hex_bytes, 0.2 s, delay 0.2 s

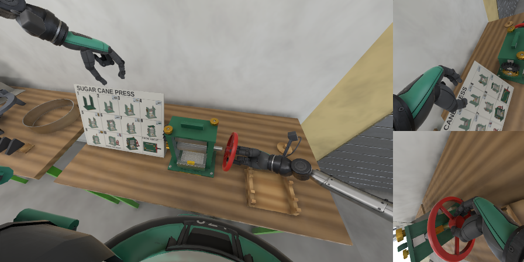R 142 459 278, -98 0 18, 11 77 63, 26, tips 16 26 124, 24 64 124, 5 69 125, -10 43 56, -22 42 51. L -287 223 422, 3 100 1, -73 3 -68, 43, tips 16 -18 125, 24 -76 125, 7 -76 125, -10 -41 66, -21 -39 59. Base. Head 10 48. Camera 574, -1 77 64, 100 1 0

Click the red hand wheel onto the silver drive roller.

81A7FE8187E27657FEE388008008008008008008008008008008008008008008008008008008008008008E6800800800800800800800800800800800800800800800800800800800800
